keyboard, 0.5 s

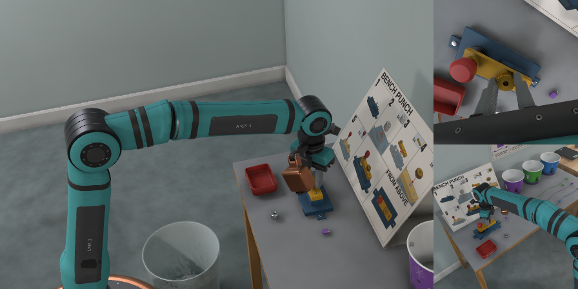R 140 1158 1242, 0 100 0, 78 -1 -63, 27. Camera 1228, -7 63 78, 99 11 0

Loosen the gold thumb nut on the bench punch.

> w1 q59 x27
